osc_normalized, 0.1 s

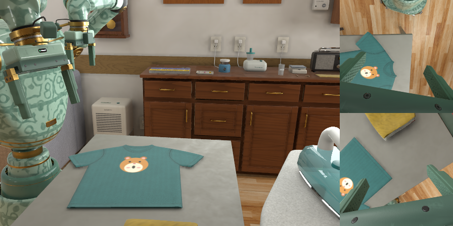R 606 -462 307, 29 -5 -96, -14 -99 1, 110. L 348 -14 304, 0 0 -100, 0 100 0, 110. Base. Camera 1049 -931 487, -35 88 -31, 93 37 0

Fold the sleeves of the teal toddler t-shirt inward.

[0.000, 0.000, 0.000, 0.000, 0.000, 0.000, -1.00, 0.000, 0.002, 0.000, 0.000, 0.000, 0.000, -1.00, 0.019, -0.037, 0.009]
